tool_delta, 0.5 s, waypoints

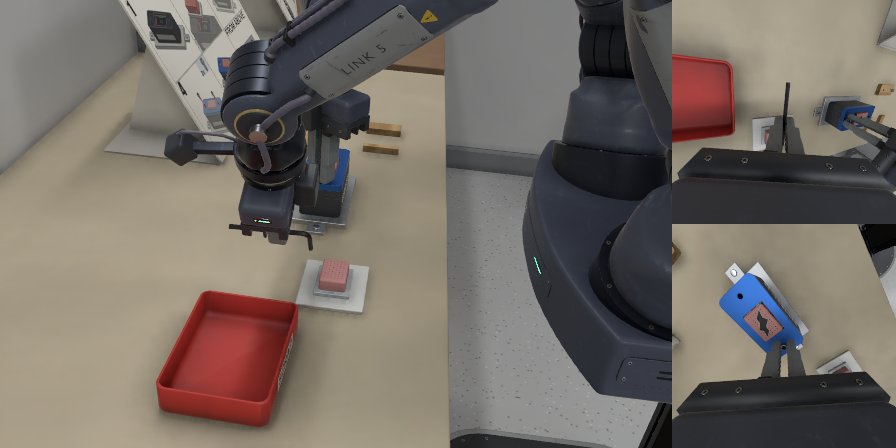R 8 448 819, 0 100 0, 76 0 -65, 9. L -39 433 648, 4 91 42, 11 -42 90, 4. Base. Camera 521, 3 54 84, 100 -6 0

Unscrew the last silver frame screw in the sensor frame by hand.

R501499501500500372498 L500500500500500500496 B500500500
